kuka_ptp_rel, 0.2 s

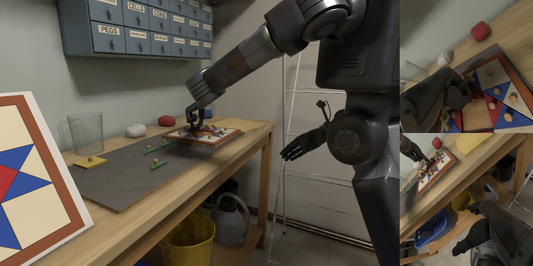R joints -16 26 -28 118 43 -45 57, 255 -9 -9, -21 87 -45, 91 0 -42, 96, tips 15 -12 123, 21 106 124, 4 106 125, -13 107 122, -28 104 102. L joints 54 28 -61 74 20 -86 84, 591 255 47, 0 0 -100, -71 -71 0, 1, tips 15 -34 124, 16 -57 126, 7 -44 68, -10 -41 61, -21 -40 55. Torso joints 397. Base. Camera -390 665 305, 88 -39 -26, -41 -91 -1

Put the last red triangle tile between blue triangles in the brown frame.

L: PTP_REL {A1 0.27, A2 -1.09, A3 0.32, A4 -2.20, A5 -0.52, A6 -0.73, A7 1.45}
L: GRIP(0.0)
